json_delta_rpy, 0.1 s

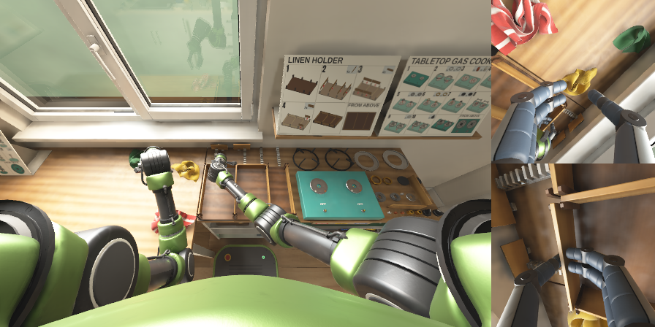R 609 132 836, 36 0 -93, -93 1 -36, 0, tips 0 -17 147, 12 -2 138, -12 -1 138. L 475 364 1042, 20 16 -97, 75 61 26, 32, tips 0 31 146, 12 -18 147, -12 -18 146. Base. Head 0 58. Camera 100 2 1678, 53 0 -85, 0 -100 0

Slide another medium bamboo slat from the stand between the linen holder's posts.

{"right": {"position": {"x": 0.1, "y": -0.1, "z": -1.0}, "thumb": {"thumb_x": 0.0, "thumb_y": 2.2, "thumb_z": -1.6}, "index": {"index_x": 0.0, "index_y": -0.5, "index_z": -1.0}, "middle": {"middle_x": 0.0, "middle_y": -0.5, "middle_z": -0.9}}}
